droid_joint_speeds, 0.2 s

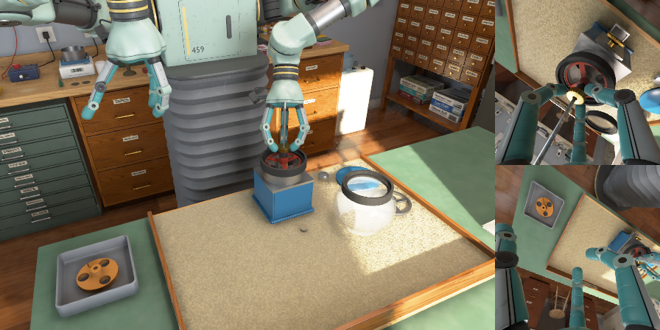R joints 111 41 -91 95 -117 126 99, 496 -222 1136, 0 0 -100, -6 100 0, 82, tips 0 -101 137, 20 12 146, -20 11 146. L joints 113 26 -124 133 -142 66 -105, 450 68 967, 43 -20 -88, -80 38 -47, 30, tips 0 21 146, 20 -16 147, -22 -7 145. Torso joints 380. Base. Camera 1120 -246 1393, -80 26 -55, 33 94 -3

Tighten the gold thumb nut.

[0.00, 0.00, 0.00, 0.00, 0.00, 0.00, 0.00, 0.42, 0.000, 0.000, 0.000, 0.000, 0.000, 0.000, 0.000, 0.000, 0.000, -0.08, -0.45, 0.23, -0.15, 0.09, 0.93, 1.05, 0.70, 0.000, 0.023, -0.001, 0.014, 0.003, -0.005, -0.032, -0.039, 0.006, 0.000, 0.000, 0.000, 0.00]
